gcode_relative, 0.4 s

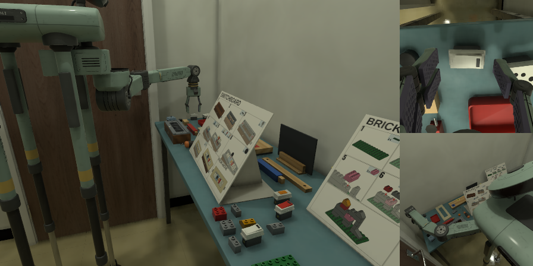R 687 477 828, 0 0 -100, 100 -7 0, 64. Base. Camera 255 -994 1184, 29 90 -32, 95 -31 -1

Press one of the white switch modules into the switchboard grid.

G91 G1 X1.0 Y-1.5 Z-17.5
